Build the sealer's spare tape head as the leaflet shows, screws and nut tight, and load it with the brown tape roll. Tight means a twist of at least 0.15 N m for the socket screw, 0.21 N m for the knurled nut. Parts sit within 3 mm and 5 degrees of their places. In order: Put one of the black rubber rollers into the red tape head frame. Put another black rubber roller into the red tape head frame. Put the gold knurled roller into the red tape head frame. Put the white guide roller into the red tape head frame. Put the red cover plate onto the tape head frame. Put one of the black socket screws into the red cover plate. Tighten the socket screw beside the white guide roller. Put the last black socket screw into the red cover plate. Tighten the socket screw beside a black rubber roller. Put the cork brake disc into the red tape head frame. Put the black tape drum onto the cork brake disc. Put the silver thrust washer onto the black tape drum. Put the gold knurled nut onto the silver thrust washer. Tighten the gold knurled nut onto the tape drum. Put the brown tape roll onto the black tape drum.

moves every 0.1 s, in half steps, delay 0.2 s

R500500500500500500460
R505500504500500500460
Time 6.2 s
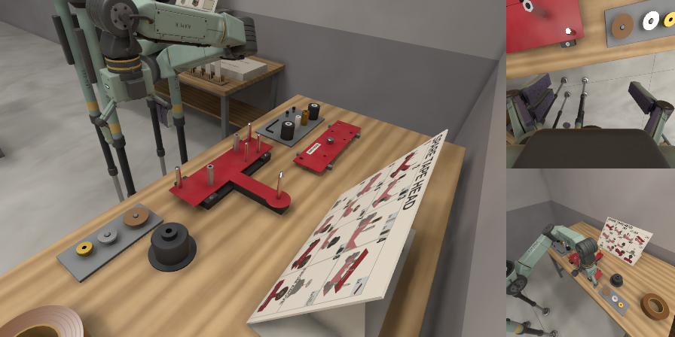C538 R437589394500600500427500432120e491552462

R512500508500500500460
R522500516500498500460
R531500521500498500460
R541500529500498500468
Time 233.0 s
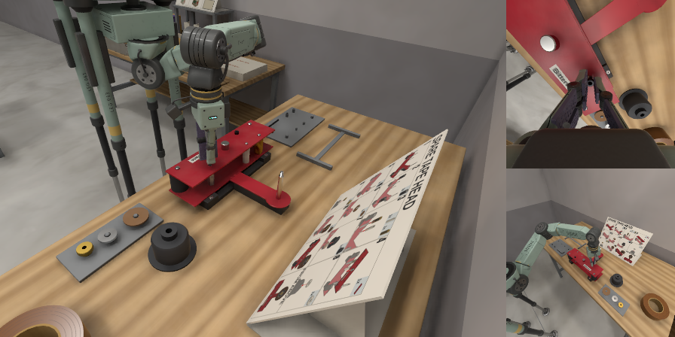C538 R477601392500600500539500408010e497553479

R500502500
R500502500
R500504500
hold
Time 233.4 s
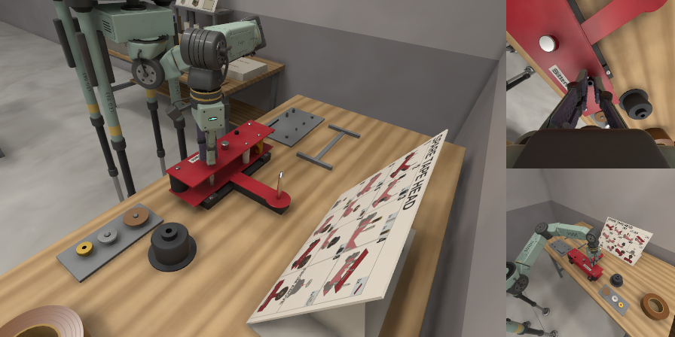C538 R477602392500600500539500408010e497554479

R500502500
R500502500
R500504500
R500504500
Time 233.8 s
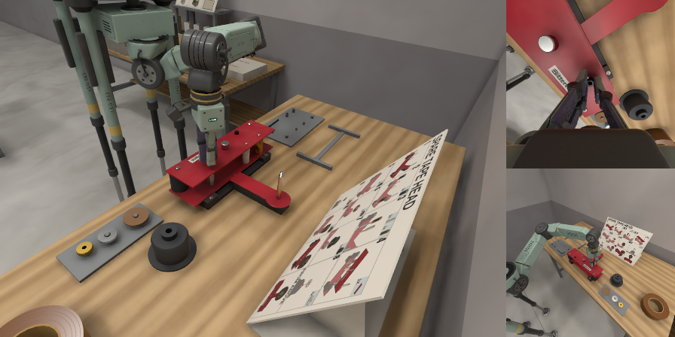C538 R477603392500600500539500408010e497554479

R500504500
hold
R497502501
hold
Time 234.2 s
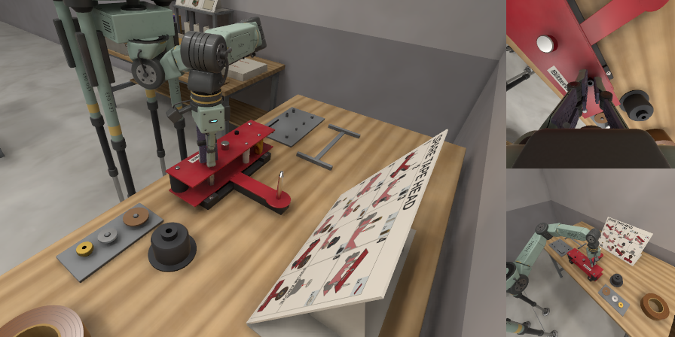C538 R477603392500600500539500408010e498554479

R500500500
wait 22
R497500501500504500500
R497500501500516500500
R498500499500528500500
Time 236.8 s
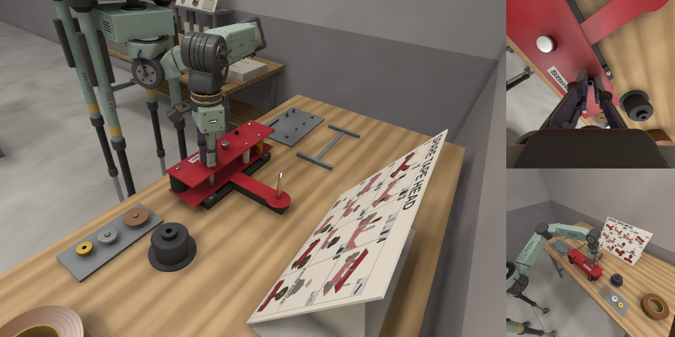C538 R477603392500600500539500408010e498554479

R500500500500532500500
R500500500500532500500
R500500500500530500500
R500500500500530500500
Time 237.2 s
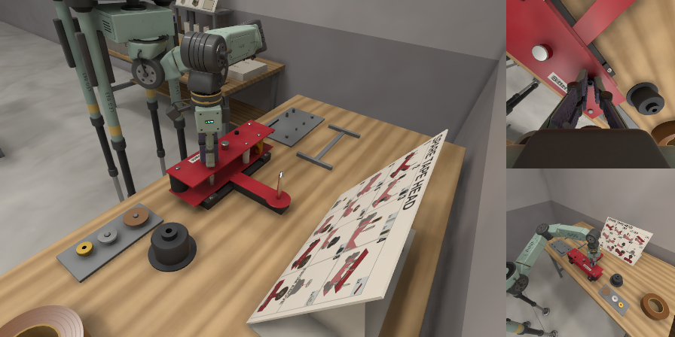C538 R477603392500600500520500402010e498556479

R500500500500530500500
R500500500500530500500
R500500500500532500500
R500500500500532500500
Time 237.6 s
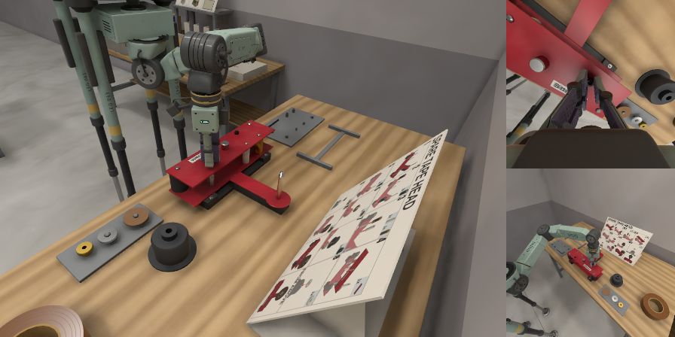C538 R477603392500600500497500400010e499558478

R500500500502530501500
R500500500500530500500
R500500500500530500500
R500500500500530500500
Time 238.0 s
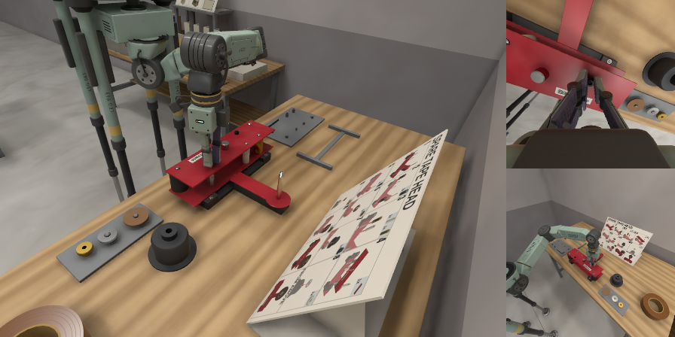C538 R477603392500600500470500404010e499560478

R500500500500530500500
R500500500500530500500
R500500500500530500500
R500500500500526500500
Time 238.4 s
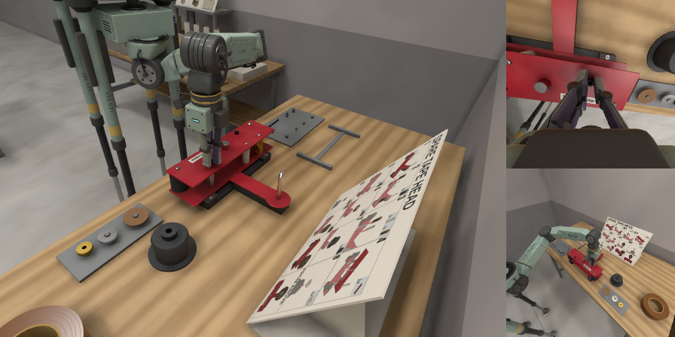C538 R477603392500600500452500412010e500562477

R500500500500514500500
hold
hold
R500500500500510500500
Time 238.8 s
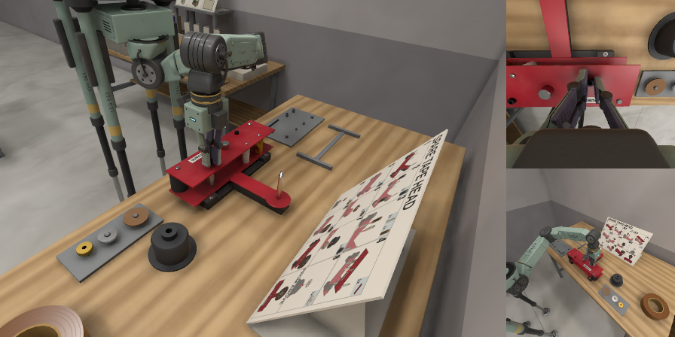C538 R477603392500600500439500420010e500563477

R500500500500534500500
R500500500500552500500
R500500500500560500500
R500500500500562500500
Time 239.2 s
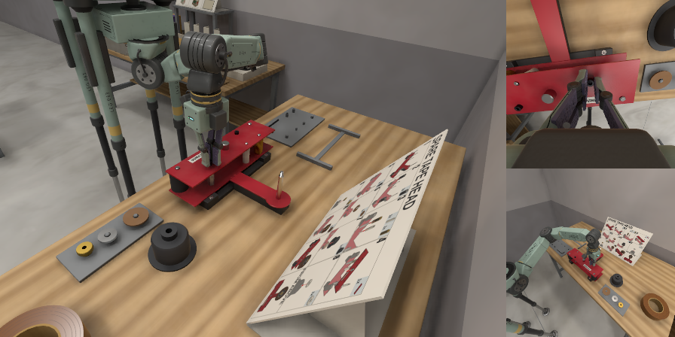C538 R477603392500600500427500432010e500564477

R500500500500562500500
R500500500500552500500
R500500500500528500500
hold
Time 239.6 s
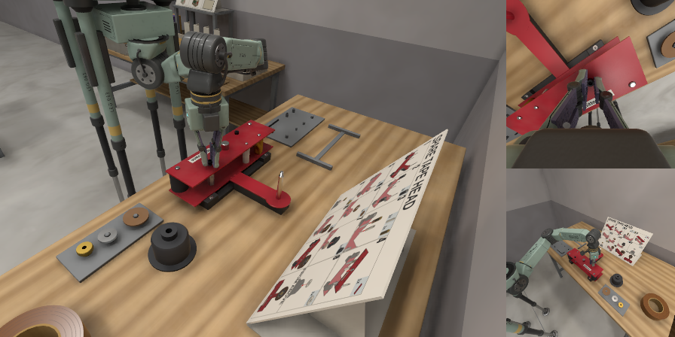C538 R477603392500600500404500471010e501567476

hold
R500500500500500500514
R500500500500500500508
hold
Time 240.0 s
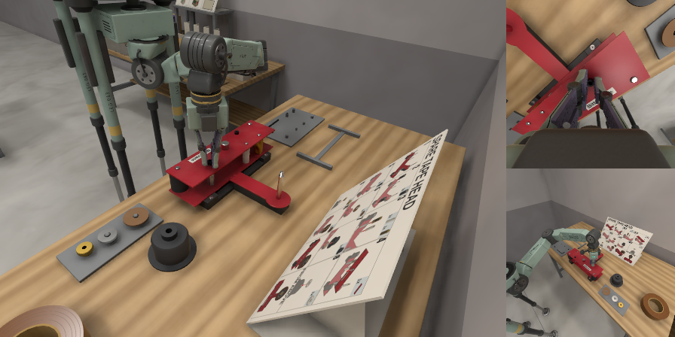C538 R477603392500600500402500478010e501568475

hold
hold
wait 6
R500500500500490500500
R500500500500466500500
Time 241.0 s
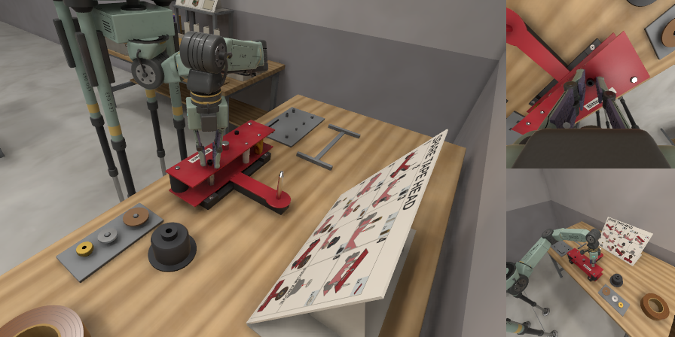C538 R477603392500600500402500478018e501568475

R500500500500446500500
R500500500500440500500
R502500501500440500500
R502500501500440500500
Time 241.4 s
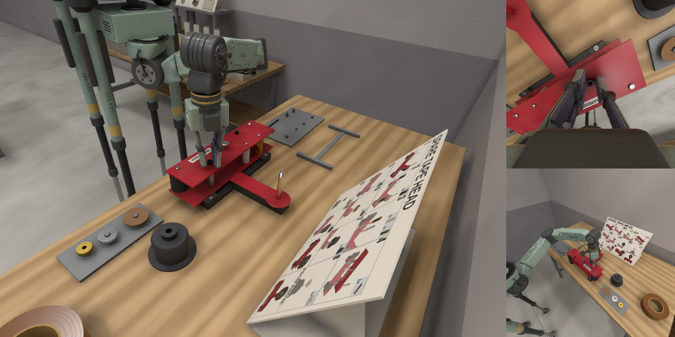C538 R477603392500600500410500456018e501566476

R500500500500438500500
R500500500500438500500
R500498500500440500500
R500500500500438500500
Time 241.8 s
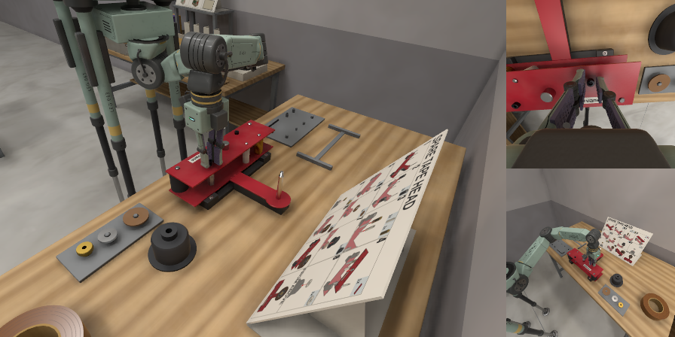C538 R477604392500600500443500418018e500562477

R500500500500438500500
R500500500500440500500
R502500501500440500500
R502500501500438500500
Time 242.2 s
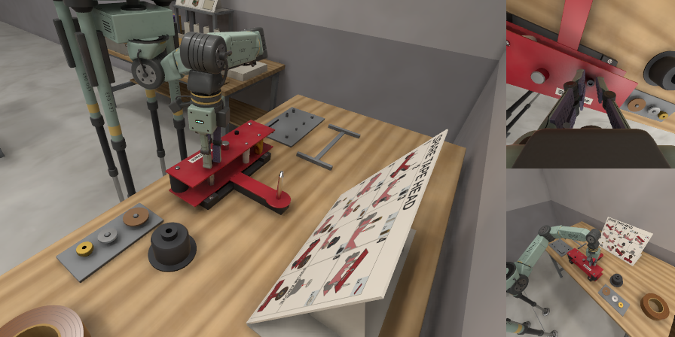C538 R477603392500600500486500401018e499559478

R500498500500438500500
R498500499500440500500
R500500500500440500500
R499500502500440500500
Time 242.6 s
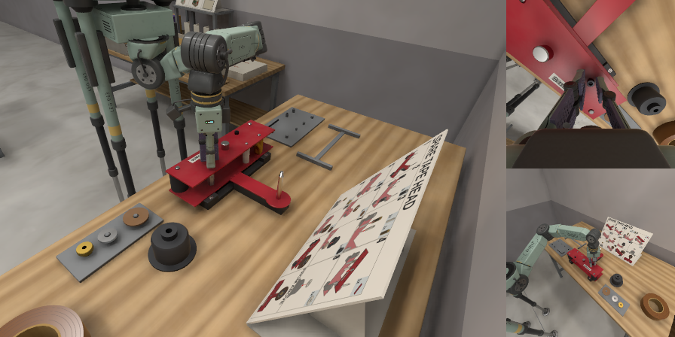C538 R477603392500600501533500405018e498555479

R500500500500440500500
R500500500500440500500
R500500500500438500500
R500500500498438499500
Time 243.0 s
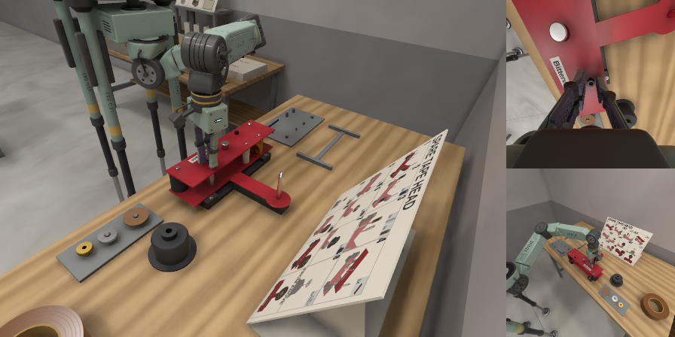C538 R477603392500600501567501426018e497552479

R500500500500440500500
R500500500500440500500
R501498498500440500500
R500500500500438500500
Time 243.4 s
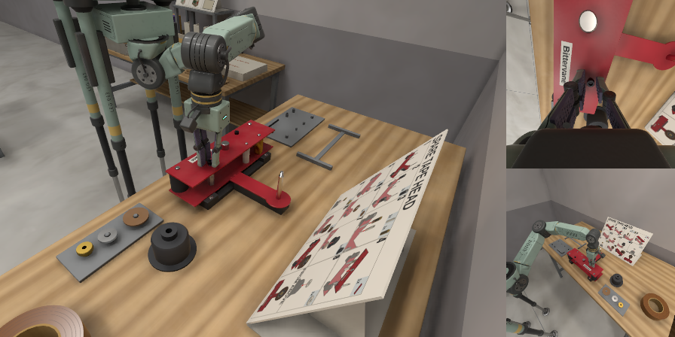C538 R477604392500600500593500464018e495548480

R500500500500440500500
R500500500500448500500
R500498500500472500500
R500500500
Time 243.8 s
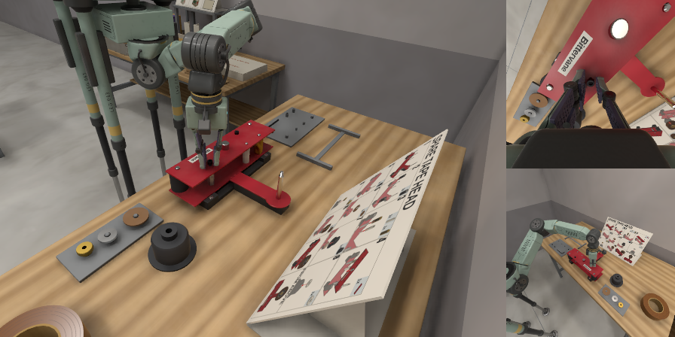C538 R477604392500600501600500510018e493544481

hold
hold
hold
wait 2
R500500500500500500482
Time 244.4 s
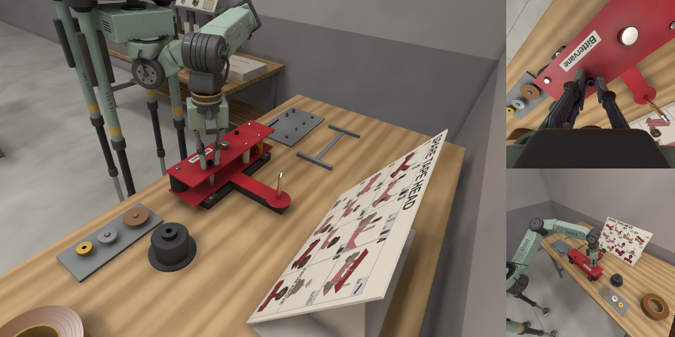C538 R477603392500600500598500522018e492543481

hold
hold
hold
hold
hold
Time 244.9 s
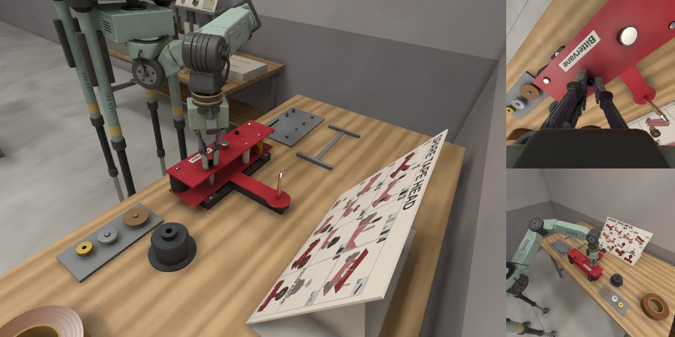C538 R477603392500600501598500522011e492543481

hold
hold
R500498500
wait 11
R500500500500512500500
R500500500500544500500
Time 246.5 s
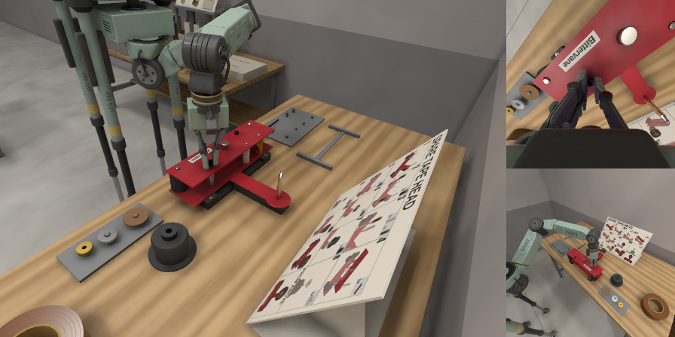C538 R477604392500600501598500522010e492543481

R500500500500570500500
R500500500500576500500
R498500499500578500500
R498500499500578500500
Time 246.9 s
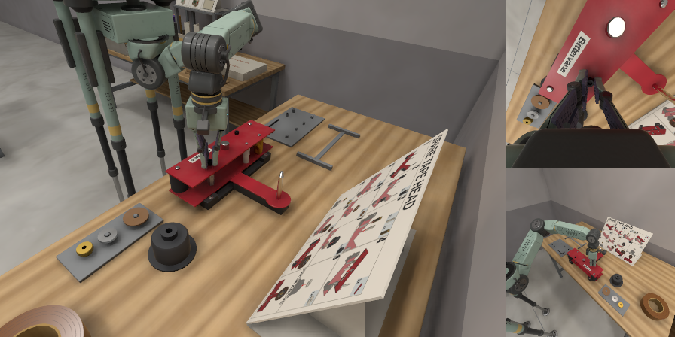C538 R477604392500600501599500485010e494547480

R500500500499580502500
R500500500499578502500
R500500500500578500500
R498500499500578500500
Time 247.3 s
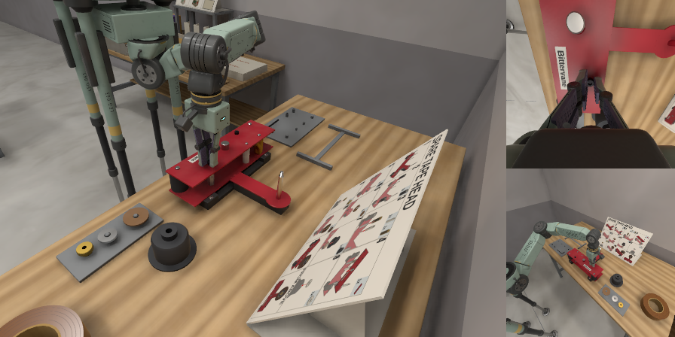C538 R477604392500600500573500432010e497553479

R498500499500578500500
R500500500500580500500
R500500500500580500500
R500500500500580500500
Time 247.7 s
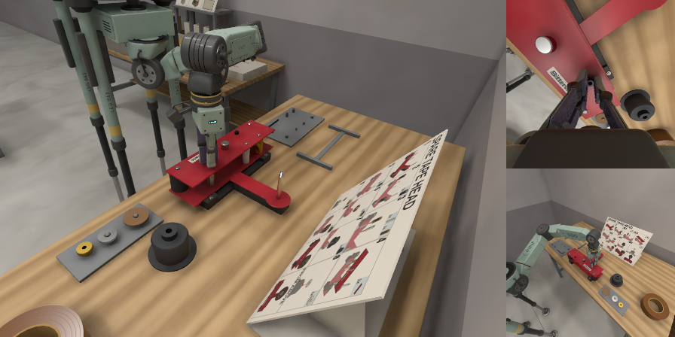C538 R477604392500600500523500403010e499558478

R499500502500580500500
R499500502500580500500
R499500502500580500500
R500500500500578500500
